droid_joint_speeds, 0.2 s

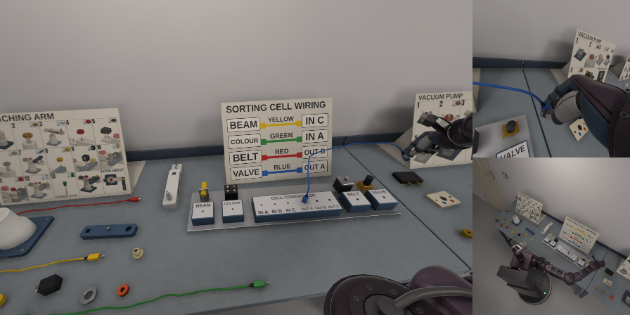R joints 63 116 -72 71 99 -47 33, 236 -724 170, 28 10 -95, 35 -94 1, 3, tips 14 27 104, 17 47 106, 5 38 52, -9 35 48, -18 35 43. Torso joints 570. Base. Head -30 38. Camera 124 -47 504, 68 -40 -62, -51 -86 0

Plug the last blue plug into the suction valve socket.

[0.55, 0.27, -0.27, 0.28, 0.58, 0.05, -0.31, 1.00, 0.007, -0.001, -0.003, 0.000, 0.000, 0.000, 0.000, 0.000, 0.000, 0.000, 0.000, 0.000, 0.000, 0.000, 0.000, 0.000, 0.000, 0.000, 0.00, 0.00, 0.00]
